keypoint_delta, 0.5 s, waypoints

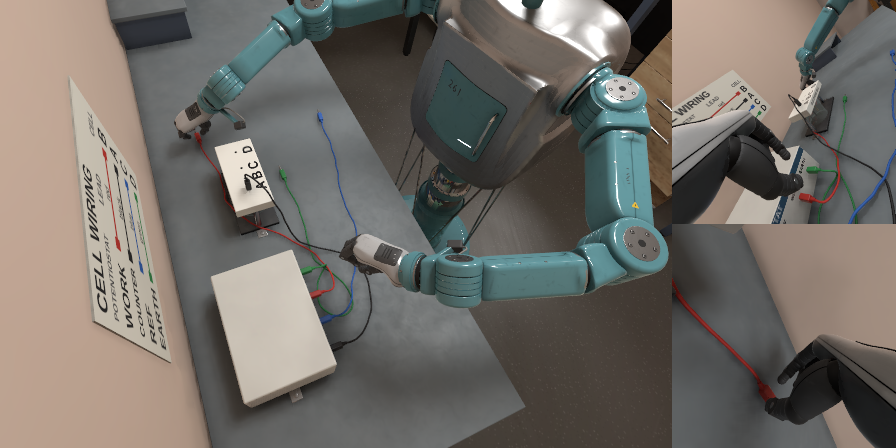R -346 802 739, -18 92 36, -90 0 -44, 13, tips 15 27 124, 15 67 125, 7 43 74. L 77 665 298, -30 94 16, 83 34 -45, 13, tips 15 -27 125, 15 -66 125, 7 -44 74. Base. Camera 1711, 5 87 50, 100 -6 0

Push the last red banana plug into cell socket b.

R500514500505499501497499498t500500499i500500500m500500500 L500500500496498502504501498t500500500i500500500m500500500 B500500500
